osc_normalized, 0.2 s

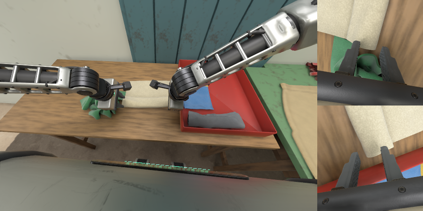R 387 -25 867, 34 11 -93, 94 2 34, 35. L 366 200 867, 34 -9 -94, -94 -4 -34, 34. Base. Head 5 58. Camera 109 6 1269, 53 5 -85, 9 -100 0

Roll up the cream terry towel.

[0.123, 0.004, 0.039, -0.006, 0.068, 0.001, 0.30, 0.128, 0.005, 0.035, 0.008, 0.071, 0.015, 0.33, 0.000, 0.000, 0.000, 0.000, 0.000]
